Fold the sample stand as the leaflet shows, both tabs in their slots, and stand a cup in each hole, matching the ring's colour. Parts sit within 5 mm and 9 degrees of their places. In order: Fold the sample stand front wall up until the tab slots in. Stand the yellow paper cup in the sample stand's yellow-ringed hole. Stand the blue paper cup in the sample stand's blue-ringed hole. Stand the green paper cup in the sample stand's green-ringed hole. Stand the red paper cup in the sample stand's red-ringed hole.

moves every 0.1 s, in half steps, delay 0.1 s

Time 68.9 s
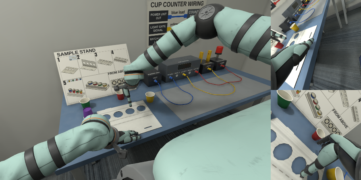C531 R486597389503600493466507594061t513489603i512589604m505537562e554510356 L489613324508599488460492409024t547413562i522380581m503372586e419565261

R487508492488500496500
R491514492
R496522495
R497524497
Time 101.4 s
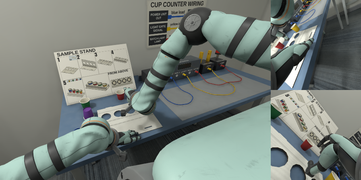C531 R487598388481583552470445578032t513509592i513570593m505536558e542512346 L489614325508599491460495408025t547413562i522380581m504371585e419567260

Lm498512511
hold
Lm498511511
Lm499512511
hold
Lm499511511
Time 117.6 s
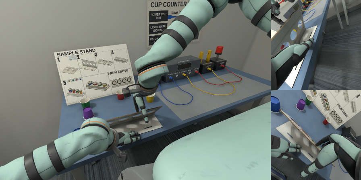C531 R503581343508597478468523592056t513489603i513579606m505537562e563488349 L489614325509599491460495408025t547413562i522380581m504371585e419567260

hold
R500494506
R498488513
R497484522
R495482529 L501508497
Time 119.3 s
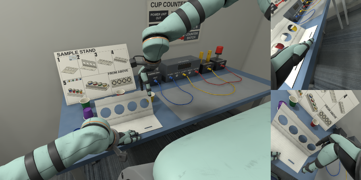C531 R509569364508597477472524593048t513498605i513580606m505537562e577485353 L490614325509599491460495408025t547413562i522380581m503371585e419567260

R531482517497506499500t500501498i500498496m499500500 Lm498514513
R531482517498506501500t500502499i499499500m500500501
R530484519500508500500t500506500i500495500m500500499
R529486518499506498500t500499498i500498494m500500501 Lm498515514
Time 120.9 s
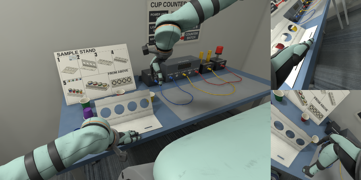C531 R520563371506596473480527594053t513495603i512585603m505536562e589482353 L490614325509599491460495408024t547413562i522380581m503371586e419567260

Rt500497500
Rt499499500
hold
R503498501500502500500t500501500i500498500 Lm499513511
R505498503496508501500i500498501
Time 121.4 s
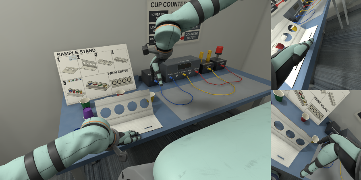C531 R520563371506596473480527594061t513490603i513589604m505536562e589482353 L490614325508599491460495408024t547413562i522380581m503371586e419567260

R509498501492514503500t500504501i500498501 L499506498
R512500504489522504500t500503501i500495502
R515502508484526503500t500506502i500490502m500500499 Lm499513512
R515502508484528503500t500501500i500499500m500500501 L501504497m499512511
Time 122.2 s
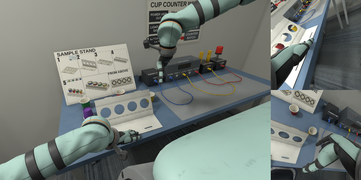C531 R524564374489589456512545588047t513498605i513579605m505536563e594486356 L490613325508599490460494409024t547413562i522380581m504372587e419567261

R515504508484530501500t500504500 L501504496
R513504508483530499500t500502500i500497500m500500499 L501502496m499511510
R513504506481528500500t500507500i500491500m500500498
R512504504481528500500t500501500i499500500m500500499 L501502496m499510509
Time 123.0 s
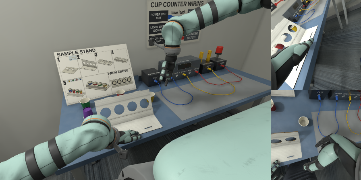C531 R529567377464574444546567558040t513503605i512575605m505536562e599492360 L490613325508599489460493409024t547413562i522380581m503373588e418566261

R508506504480528498500 L499500498m500508507
R508506504480528498500 Lm500506506
R508506504482528496500e494514508 L499500498m500505505
R508506506480526496500 L499498496
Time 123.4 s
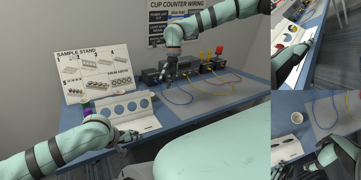C531 R531568378452566442558573536041t513503605i512576605m505537562e601496362 L490612325508599489460493409023t547413562i522380581m503374589e418566262

R506506504480526496500 Lm500505505
R506508504480528496500 L499498498m500504504
R503508503480526496500
R503508503479526494500 L501498497
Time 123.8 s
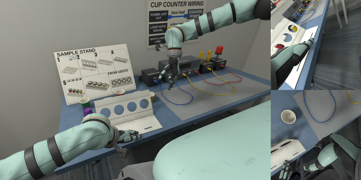C531 R531570379442558443565575511041t513503605i512576605m505537562e601499364 L489612325508599488460492409023t547413562i522380581m504375590e418565262

R501508504477526495500 L501498496m500503503
R501510502477524495500
R501510502477524495500 L503500495m500502502
R501510504479526494500
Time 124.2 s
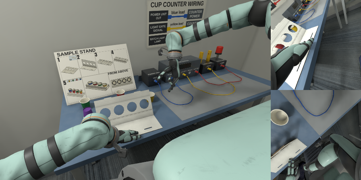C531 R531573380434551445568572485041t513503605i512576605m505537562e601504366 L489612324508599488460492409023t547413562i522380581m504375590e418565262

R503508503478526492500 L503498495m500501501
R501508502477524493500e490522508 L503498495m500501501
R496510501475522494500e485524507
R494510500475522494500e482528510 L503498497m501500500
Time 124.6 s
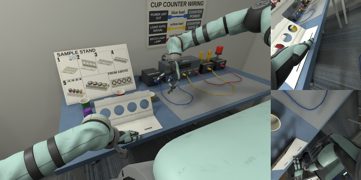C531 R531575382426546450566564460041t513503605i512576605m505537562e600509368 L490612324507599488460492409023t547413562i522380581m503374589e418565261

R494512500475522494500
R496510501475522494500 L501496497m501500499
R496508501475522494500 L501496496m500499499
R496510499475522494500 L503498495m500498497
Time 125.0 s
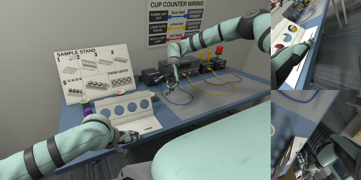C531 R529578382420540455560550438041t513503605i512576605m505537562e598514369 L490612323507599488460492409023t547413562i522380581m504374588e418565262

R496510499475522494500 L503498495
R494510502474520492500
R492510503474520492500 L501498496m500499499
R492512503473520494500
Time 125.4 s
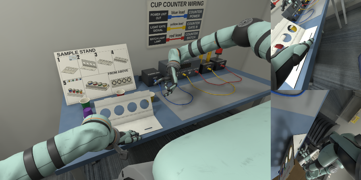C531 R528581383416536460551532421041t513503605i512576605m505537562e597521371 L490612323507599487460491409024t547413562i522380581m504372586e418565261

R494512502473518494500
R494510500473518494500 L503496497
R492510501473518494500
R494508500479516494500 L503498497
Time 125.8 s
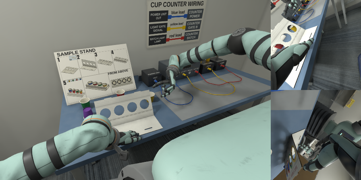C531 R526584384412533465540512409041t513503605i512576605m505537562e595528372 L490612322507599487460491409025t547413562i522380581m504371585e418565261

R497506497486510496500
R499500498493506498500
R499498498498502501500
hold
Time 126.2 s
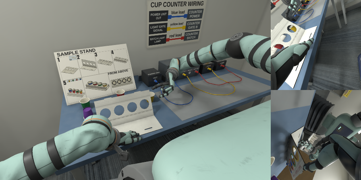C531 R525585385411532468534502406041t513503605i512576605m505537562e595532372 L490612322507599487460491409025t547413562i522380581m504371585e418566261

hold
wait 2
R503496495e491496499
Re493496498
R501496496
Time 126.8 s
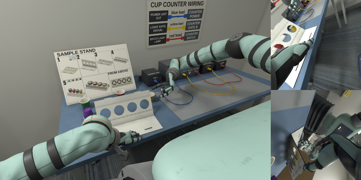C531 R525585384410531468534502406041t513503605i512576605m505537562e595531372 L490612322507599487460491409025t547413562i522380581m504371585e418565261

hold
hold
hold
R498498494 L501496497
R493500492 L503496495
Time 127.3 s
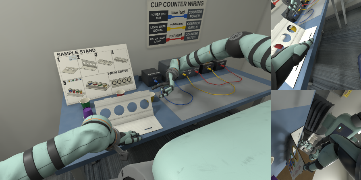C531 R524585384411531468534502406041t513503605i512576605m505537562e594531372 L490612322507599487460491409025t547413562i522380581m504371585e418565261

R488500489 L502496493
R483502487 L504498492
R483504487 L504498492
R484504489 L504498492
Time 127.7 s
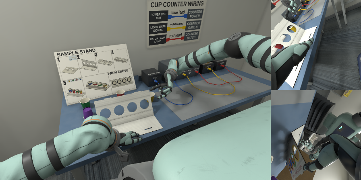C531 R522586382411531468534502406041t513503605i512576605m505537562e593531372 L491611321507599488460491409025t547413562i522380581m504371585e418565261

R484504489
R484504489 L503500495
R486502490 L501502496
R491500492
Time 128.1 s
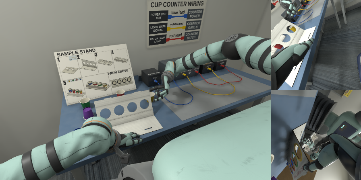C531 R518587380411531468534502406041t513503605i512576605m505537562e591533372 L491612320507599487460491409025t547413562i522380581m504371585e418566260

hold
R501498497 L502498499
hold
hold
Lm500501501
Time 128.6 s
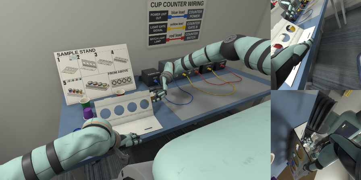C531 R516588380411531468534502406041t513503605i512576605m505537562e590533371 L491612320507599487460491409025t547413562i522380581m504371585e418566260

L502500499m500500501
L502504499m500501501
L501504497m500500501
L501504497
hold
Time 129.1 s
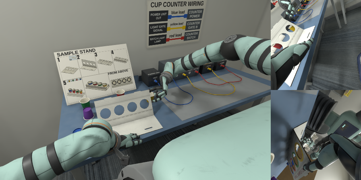C531 R516588380411531468534502406041t513503605i512576605m505537562e590533371 L491613320508599488460492409025t547413562i522380581m504370584e418567259

L502502499m499503503
L502502499
L501504497
Lm499504504
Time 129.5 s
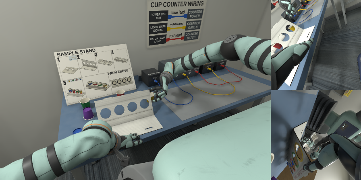C531 R516588380411531468534502406041t513503605i512576605m505537562e590533371 L491614320508599489460493409026t547413562i522380581m504369583e418567259

hold
Lm499504504
hold
Rt499501500i500498500 Lm499504505
R500496500t500503500i501496500 L499502498
R499496503t500510500i501489500m500500498 L499504498m499505506
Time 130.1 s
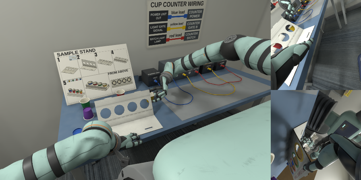C531 R516588380411531468534502406041t513503605i512576605m505537562e590533371 L491614320508599489460493409026t547413562i522380581m504369582e418567259

R499496504t500503500i500497500m501500500 Lm498505507
R499496504t500501500i500497500m501500500 Lm498506507
R499496504t500509499i500490499m500500499 L501504497m498506508
R499496504t500502500i500497500m499500501 Lm498508510
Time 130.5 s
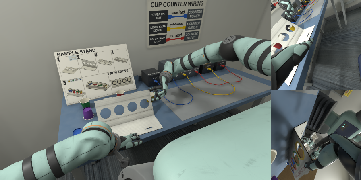C531 R516588381411531468534502406032t513508605i513569605m506536562e589534371 L491614320508599489460493409026t547413562i522380581m504368582e418567258

Rt500503500 Lm498509510
R501498502t500502500i500497500m500500501 Lm498510511
R499498504t500501500i500499500 L502506499m498510511
R499498504t500503500i500497500
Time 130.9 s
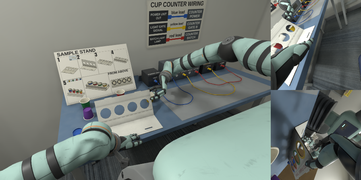C531 R515587382411531468534502406026t513512605i513564605m505536563e588534371 L491614320508599490460494409026t547413562i522380581m504369583e418567258

R499496504t501512498i501489498m500500498 Lm498511511
R499496504t500505500i500495500m500501500
R499496504t499504500m500500501 L499506498
R499496504t500503500i500497500m500500501 Lm498511511
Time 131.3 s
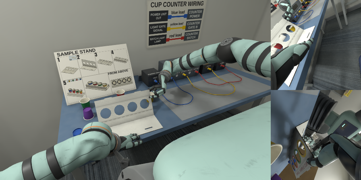C531 R515587383411531468534502406014t514520604i514556605m505537561e587535371 L491614320508599491460495408025t547413562i522380581m504369583e419568258

R499496504t499500500i499499500
Rt500502500i500498500 Lm498512512
R501496497t501511497i501490497m500500498
R504494492501500502500t500501500i499500500m499500500
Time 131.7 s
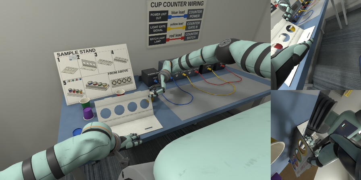C531 R515587384411531468534502406013t513521604i513556605m505537563e586536371 L491614321508599491460495409025t547413562i522380581m504370584e418568258

R504490488502500506500t500504499i500497499m500500499 Lm498513513
R506488485504500505500t499496501i499505501m500500501
R507490483504500505500 Lm498514513
R506490481502500506500i500504501
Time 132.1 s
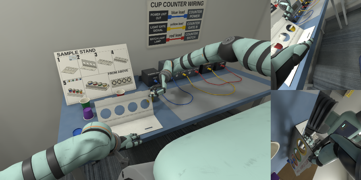C531 R515586382410529469534505406006t513525603i513552604m505537562e589534371 L491614321508599491460495409025t547413562i522380581m504370584e418568258

R507490483502498506500i500502501 Lm498514513
R505490484502498506500 L499506496
R505490484503500508500e511488501 Lm498514513
R507492483503498509500 L501506496
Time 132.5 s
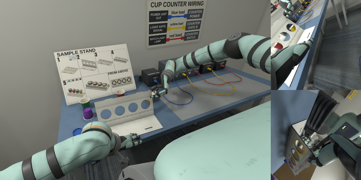C531 R516584379409526469534508406011t513523604i513556605m505537562e593531372 L491614321508599491460495409025t547413562i522380581m504370584e418568258

R509492482503498509500 Lm498514514
R507494483503498509500
R507496483503498509500 Lm498515514
R507498483504498511500
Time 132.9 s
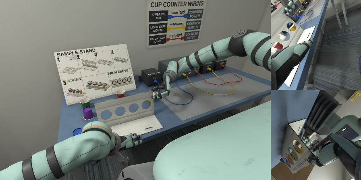C531 R518583375407520469534513407011t513522604i513556605m505537562e597529372 L491614321508599491460495409025t547413562i522380581m503370585e418568258

R509498482504498511500
R509498482503498509500 L499506496m499514512
R506498485503498508500
R502498489502500506500 Lm499514512
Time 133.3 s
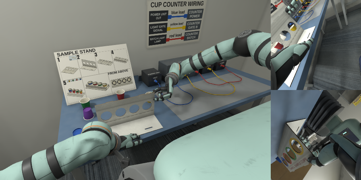C531 R519583372406514468534518408011t513522604i513556605m505537562e601530371 L491614321508599491460495409025t547413562i522380581m503371586e418568258

R502498493501500504500
Lm498514513
hold
Rt500503500i500497500
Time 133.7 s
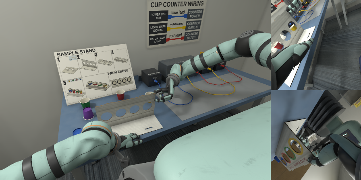C531 R520583371406511468534520408011t513522604i513556605m505537562e602530371 L491614321508599491460495409025t547413562i522380581m504371585e418567258

Rt500505500i500495500
Ri500494500
Rt500504500i500494500
Rt500504500i501494500
Rt500504500i501494500
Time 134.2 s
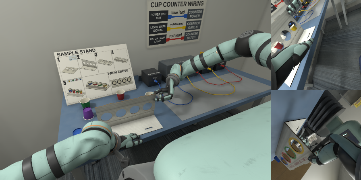C531 R520583371406511468534520408004t513527604i513550606m505537562e602530371 L491614321508599491460495409025t547413562i522380581m504371586e418567258

Rt500504500i501494499
Rt500504500
Rt500505500
Rt501509497i502491497m500500499
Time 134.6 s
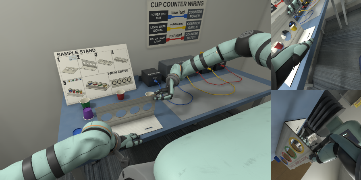C531 R520583371406511468534520408000t513530605i514544605m505537562e602530371 L491614321508599491460495409025t547413562i522380581m504371586e418567258

Rt502518492i503481491m500500497
Rt503524487i505474485
Rm500500497
Rt503524488i505475485m500500497
Ri505475486
